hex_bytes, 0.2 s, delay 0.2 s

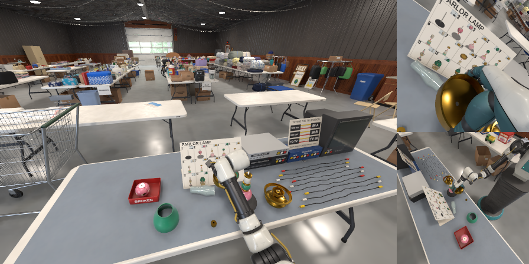R 122 552 548, 0 100 1, -8 -1 100, 96, tips 15 -17 121, 21 110 122, 4 109 124, -12 104 121, -28 102 104. Base. Camera 1530, 0 47 88, 100 0 0

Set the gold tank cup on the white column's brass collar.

6B78B17668078119D8000800800800800800800800800800800800800800800800800800800
